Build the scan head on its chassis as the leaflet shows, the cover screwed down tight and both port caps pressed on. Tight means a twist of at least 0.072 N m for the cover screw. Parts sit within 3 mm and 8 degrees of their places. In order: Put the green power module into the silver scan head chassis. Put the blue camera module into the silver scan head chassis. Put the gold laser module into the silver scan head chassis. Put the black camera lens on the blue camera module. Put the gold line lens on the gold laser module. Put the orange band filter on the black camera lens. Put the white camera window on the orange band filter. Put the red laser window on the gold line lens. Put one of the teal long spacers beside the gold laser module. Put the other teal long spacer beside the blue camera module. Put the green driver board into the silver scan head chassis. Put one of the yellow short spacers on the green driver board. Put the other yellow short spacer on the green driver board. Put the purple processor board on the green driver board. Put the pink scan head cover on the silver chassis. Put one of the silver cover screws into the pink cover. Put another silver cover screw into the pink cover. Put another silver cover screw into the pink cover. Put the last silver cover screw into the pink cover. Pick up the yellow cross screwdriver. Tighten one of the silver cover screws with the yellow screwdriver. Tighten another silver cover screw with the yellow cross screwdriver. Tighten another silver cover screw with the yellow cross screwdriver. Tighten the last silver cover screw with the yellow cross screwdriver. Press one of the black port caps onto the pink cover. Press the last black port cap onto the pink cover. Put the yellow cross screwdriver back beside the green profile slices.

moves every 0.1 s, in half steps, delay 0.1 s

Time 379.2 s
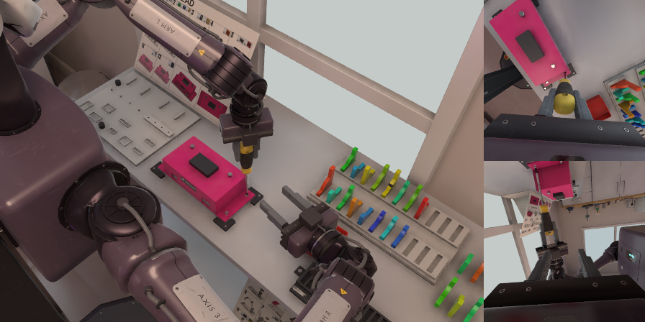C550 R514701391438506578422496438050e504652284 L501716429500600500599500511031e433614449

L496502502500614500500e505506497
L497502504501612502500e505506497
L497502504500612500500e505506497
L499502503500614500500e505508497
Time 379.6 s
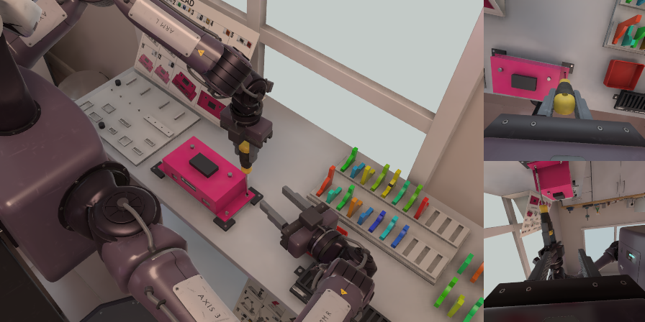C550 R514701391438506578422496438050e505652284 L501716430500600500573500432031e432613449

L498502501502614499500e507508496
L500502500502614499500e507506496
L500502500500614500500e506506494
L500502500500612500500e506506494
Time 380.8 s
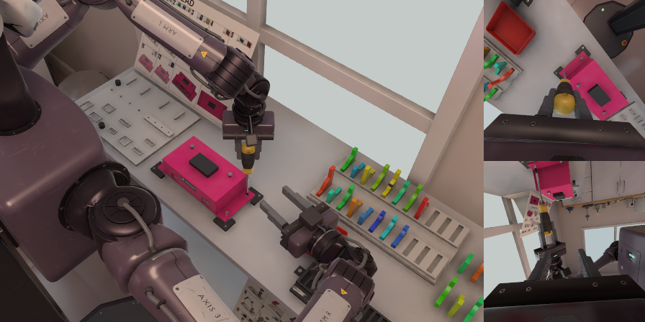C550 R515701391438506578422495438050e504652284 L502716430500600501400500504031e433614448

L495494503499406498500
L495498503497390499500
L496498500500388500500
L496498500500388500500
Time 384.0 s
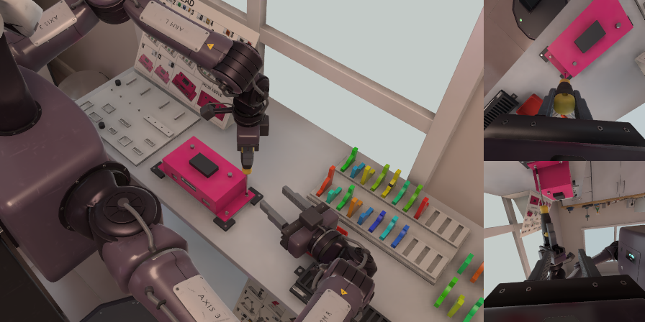C550 R514701391438506578422496438050e504652284 L502715429500600500502500600031e435625456

L493502499500592500500
L493502499500610500500
L493502499500614500500e500470475
L493502499500614500500
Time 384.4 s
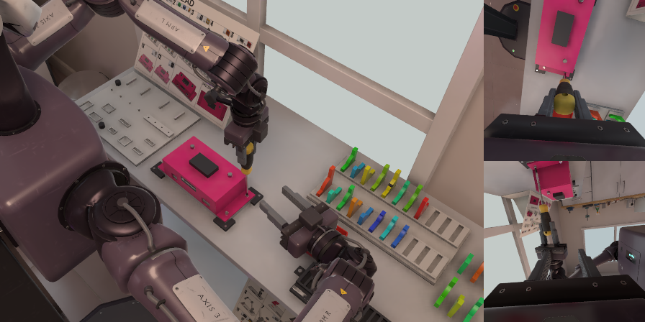C550 R514701391438506578422496438050e504652284 L501716429501600499564500577031e434621454

L493502499500614500500
L494502501500614500500
L494502501500614500500e502486478
L496502502500614500500e505498488
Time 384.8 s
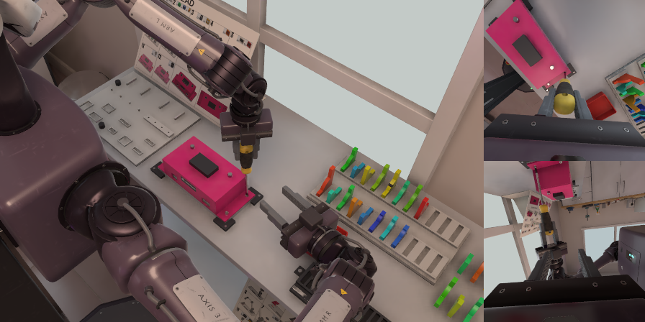C550 R514701391438506578422495438050e504652284 L501716430501600499600499501031e432614450

L496502502500614500500e506504494
L496502502500614500500e506508499
L496502502500614500500e505510502
L498502501500612500500e507512501
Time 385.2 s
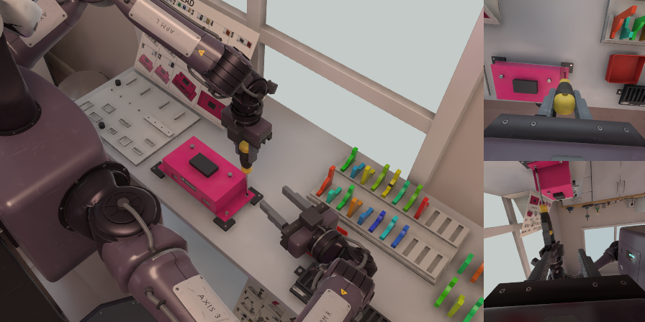C550 R514701391438506578422496438050e504652284 L501716430500600500565500424031e432613449

L498502501500612500500e506508499
L500502500500614500500e506506494
L500502500499614498500e504504495
L500502500499614498500e504504495
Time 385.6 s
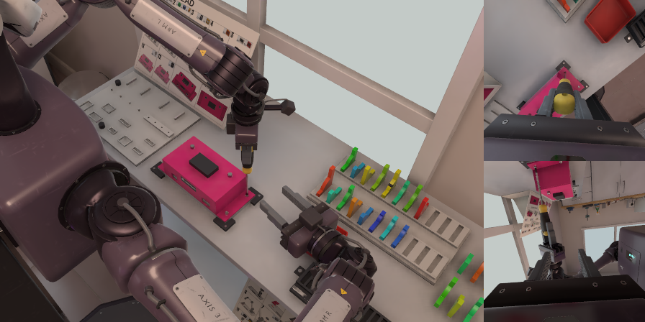C550 R514701391438506578422496438050e504652284 L502716430500600500485500401031e433614449

L499502498499614498500e506510499
L501502497500614500500e506510499
L501502497500614500500e507508496
L498502496497614499500e506506499
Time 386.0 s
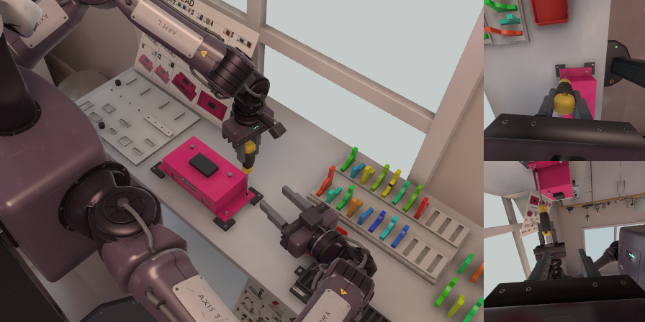C550 R514701391438506578422496438050e504652284 L502716430500600500415500448031e433614448

L496502497497604499500e504508503
L496494497499560498500
L495486498500504500500
L496486500498448501500
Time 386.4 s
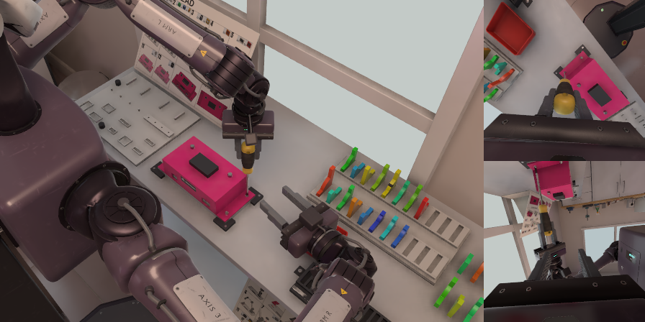C550 R515701391438506578422495438050e504652284 L502715430500600500400500503031e433614448

L496494502498406501500
L495498503500390500500
L494498501500388500500
L494498501500388500500
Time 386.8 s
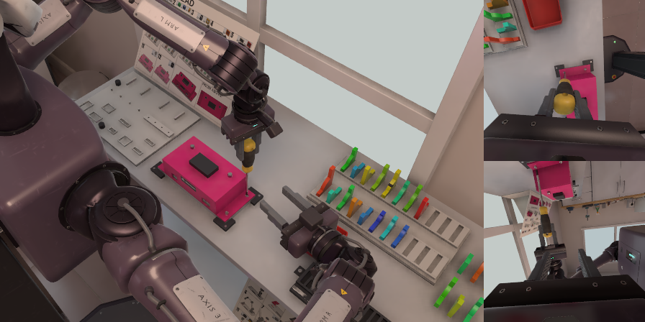C550 R515701391438506578422495438050e504652284 L502714430500600499421500438031e433618452

L494498501500388500500
L495500498500388500500e506526508
L495500498500388500500e506512499
L494498497501388502500e503500494
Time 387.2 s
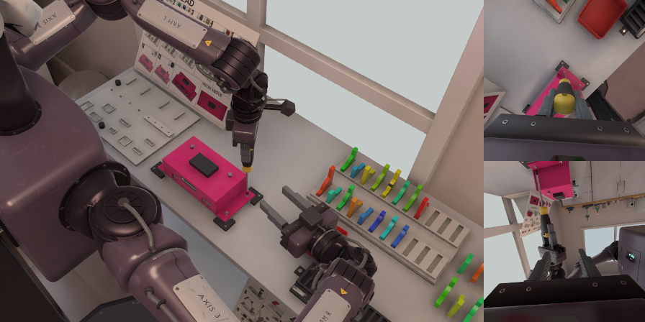C550 R514701391438506578422496438050e504652284 L502714430500600499495499400031e434624457

L494498497500388500500e504500495
L495498498500388500500e504502495
L496500500500388500500e503500494
L496500497500388500500e505502493
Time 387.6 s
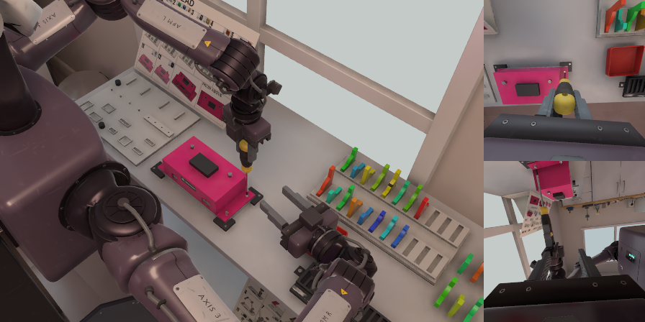C550 R514701391438506578422496438050e504652284 L501714430500600500572500430031e434624457

L495498496498386501500e506504494
L496498497498386501500e505502493
L497498499500388500500e505500493
L497498499500388500500e506504494
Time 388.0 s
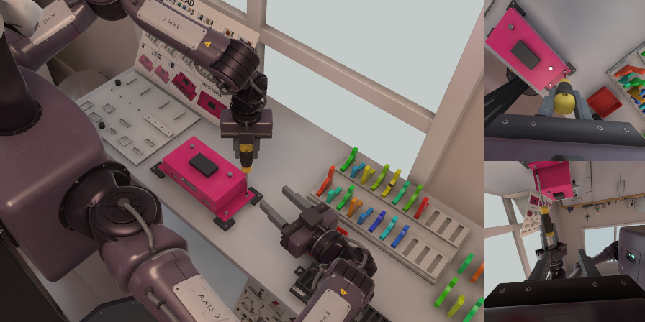C550 R514701391438506578422495438050e504652284 L501715429500600499600500509031e434624457

L498498496500388500500e507504492
L497500499500388500500e508508494
L498498501500388500500e506506494
L500498500498386501500e505502493
